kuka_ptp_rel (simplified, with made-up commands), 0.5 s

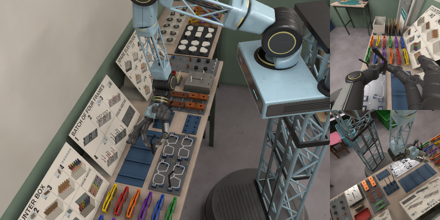R joints 16 65 -4 124 -80 -60 80, 562 59 227, 31 76 -58, 93 -38 -1, 3, tips 0 -14 175, 30 95 176, 0 12 178, -30 95 176. Torso joints 858. Camera 528 1028 1390, -2 -71 -71, -99 10 -7

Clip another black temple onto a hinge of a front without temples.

PTP_REL {A1 -2.63, A2 7.11, A3 3.39, A4 -4.66, A5 6.31, A6 1.65, A7 -3.38}
GRIP(0.0)
